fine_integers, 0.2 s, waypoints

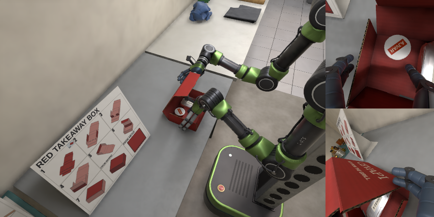R 559 -41 121, 47 73 -49, 56 -68 -48, 50, tips 0 -35 129, 12 32 131, -12 33 131. L 465 100 31, 42 21 -88, 9 -98 -19, 115, tips 0 67 145, 12 -66 147, -12 -66 147. Base. Camera 305 713 847, 28 -58 -76, -90 -43 0
55944,-4142,12083,-21771,-4630,-9228,5038,0,-3493,12921,1152,3186,13109,-1151,3324,13083,46461,9959,3134,-28620,-630,-6404,11540,0,6650,14528,1152,-6565,14673,-1152,-6635,14689,0,0,0

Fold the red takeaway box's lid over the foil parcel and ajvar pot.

56104,-4258,11262,-22082,-3989,-8576,3512,0,-3172,12841,1152,3200,13031,-1152,2499,12768,46343,9994,1396,-27964,-386,-5896,12574,0,8157,14102,1152,-6596,14665,-1151,-6603,14608,-7,2,1
